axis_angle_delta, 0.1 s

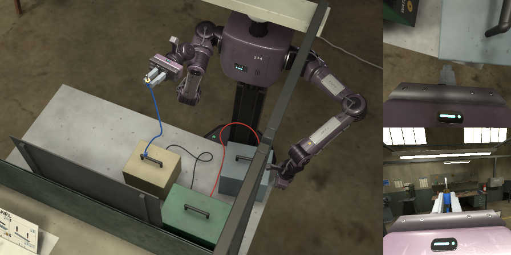R 625 -236 857, 95 -21 21, -21 -98 0, 17. L 493 266 186, 4 -24 -97, -99 -14 0, 0. Base. Camera 1442 221 2046, -50 -19 -85, -36 93 0

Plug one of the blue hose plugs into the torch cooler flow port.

right position: -0.1 -0.2 0.0; gripper: 0.0
left position: 0.0 -0.1 0.0; gripper: 0.0
base: 0.0 0.0 0.0
